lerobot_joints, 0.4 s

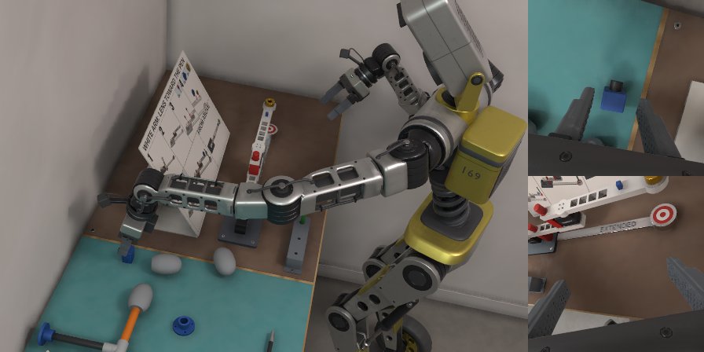R joints 25 21 -24 136 -132 96 -155, 383 -47 1009, 40 60 -69, 60 -74 -29, 108. L joints 73 57 -70 35 80 -70 2, 531 612 910, 24 11 -96, 41 -91 0, 48. Torso joints 427. Base. Camera -270 1448 2219, 35 -64 -68, -82 -56 10
{"right_j1.pos": 25.2, "right_j2.pos": 20.7, "right_j3.pos": -23.9, "right_j4.pos": 136.2, "right_j5.pos": -132.0, "right_j6.pos": 96.3, "right_j7.pos": -155.4, "right_grip.pos": 98, "left_j1.pos": 73.5, "left_j2.pos": 56.7, "left_j3.pos": -70.4, "left_j4.pos": 34.9, "left_j5.pos": 80.1, "left_j6.pos": -70.4, "left_j7.pos": 1.5, "left_grip.pos": 43, "t1.pos": 426.9, "forward.pos": 0.0, "left.pos": 0.0, "turn_left.pos": 0.0}

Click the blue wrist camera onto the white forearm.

{"right_j1.pos": 25.2, "right_j2.pos": 20.7, "right_j3.pos": -23.9, "right_j4.pos": 136.2, "right_j5.pos": -132.0, "right_j6.pos": 96.3, "right_j7.pos": -155.5, "right_grip.pos": 98, "left_j1.pos": 71.5, "left_j2.pos": 55.8, "left_j3.pos": -70.3, "left_j4.pos": 33.9, "left_j5.pos": 80.0, "left_j6.pos": -68.8, "left_j7.pos": 2.3, "left_grip.pos": 44, "t1.pos": 426.9, "forward.pos": 0.0, "left.pos": 0.1, "turn_left.pos": 0.0}
